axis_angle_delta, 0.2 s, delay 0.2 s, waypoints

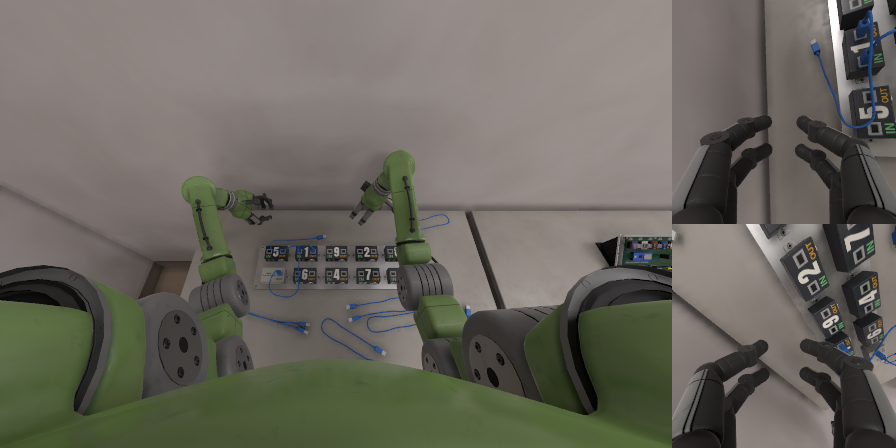R 527 -89 168, 1 31 -95, -83 53 16, 35, tips 19 -25 147, 18 26 147, -18 26 147, -18 -26 147. L 550 260 147, 30 -44 -85, -93 7 -36, 27, tips 19 21 147, 18 -22 147, -18 -21 147, -18 21 147. Base. Head 0 60. Camera 100 1 845, 49 0 -87, 0 -100 0

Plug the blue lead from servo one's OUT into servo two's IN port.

right position: 0.5 3.0 -2.0; rotation: -0.10 0.26 -0.96 27.3; gripper: 0.8; thumb: 0.0 1.6 -0.4; index: 0.0 -2.2 -0.6; middle: 0.0 -2.1 -0.6; ring: 0.0 2.2 -0.6
left position: 1.0 -2.5 2.0; rotation: 0.04 -0.41 -0.91 27.2; thumb: 0.0 0.0 0.0; index: 0.0 0.0 -0.1; middle: 0.0 0.0 0.0; ring: 0.0 0.0 0.0
base: 0.0 0.0 0.0
head: -0.1 0.0
